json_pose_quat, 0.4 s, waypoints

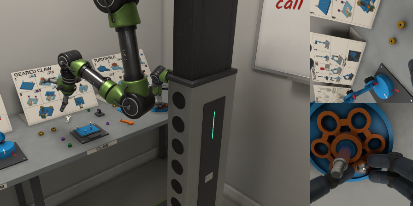R 411 -234 21, 0 0 -100, -85 52 0, 15, tips 0 -17 129, 12 16 131, -12 16 131. L 464 341 232, 80 21 -56, -54 -14 -83, 126, tips 0 75 145, 12 -74 147, -12 -74 147. Base. Camera -733 751 692, 70 -59 -39, -65 -76 -1
{"right": {"position": [0.411, -0.234, 0.021], "rotation": [0.000, -0.489, 0.873, 0.001], "gripper": 0.015, "thumb": [0.000, -0.017, 0.129], "index": [0.012, 0.016, 0.131], "middle": [-0.012, 0.016, 0.131]}, "left": {"position": [0.464, 0.341, 0.232], "rotation": [0.373, -0.699, 0.539, -0.287], "gripper": 0.126, "thumb": [0.000, 0.075, 0.145], "index": [0.012, -0.074, 0.147], "middle": [-0.012, -0.074, 0.147]}, "base": [0.000, 0.000, 0.000]}

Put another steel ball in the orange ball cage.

{"right": {"position": [0.417, -0.233, 0.055], "rotation": [0.000, -0.483, 0.876, 0.001], "thumb": [0.000, -0.016, 0.129], "index": [0.012, 0.015, 0.131], "middle": [-0.012, 0.015, 0.131]}}
